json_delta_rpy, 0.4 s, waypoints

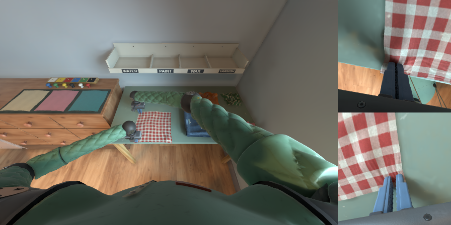R 796 277 774, 0 0 -100, 0 100 0, 7. L 508 265 774, 0 1 -100, 0 -100 -1, 2. Base. Head 0 52. Camera 138 7 1621, 61 0 -79, 0 -100 0

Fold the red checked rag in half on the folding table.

{"right": {"position": {"x": -0.4, "y": -4.7, "z": -1.2}, "rotation": {"roll": -0.7, "pitch": 0.1, "yaw": 0.0}, "grip": 0.04}, "left": {"position": {"x": 0.9, "y": -3.9, "z": -0.6}, "rotation": {"roll": -0.2, "pitch": 0.0, "yaw": 0.0}, "grip": 0.05}, "base": {"forward": -0.2, "left": -0.3, "turn_left": 0.0}}
